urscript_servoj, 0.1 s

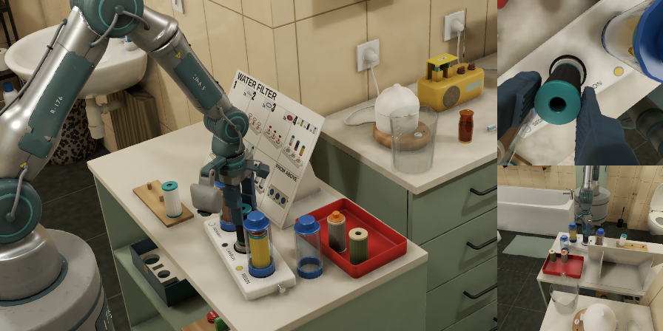R joints -26 37 115 0 28 -116, 472 212 908, -1 0 -100, -62 -78 0, 41. Torso joints 245. Base. Camera 394 -1164 1838, 7 86 -50, 99 -14 -10
servoj([-0.4456, 0.6496, 2.0019, 0.0075, 0.4907, -2.0302])
rq_move(139)
set_torso([0.245])
set_base([0.000, 0.000, 0.0000])

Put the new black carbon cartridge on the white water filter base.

servoj([-0.4464, 0.6609, 2.0020, 0.0046, 0.4764, -2.0264])
rq_move(251)
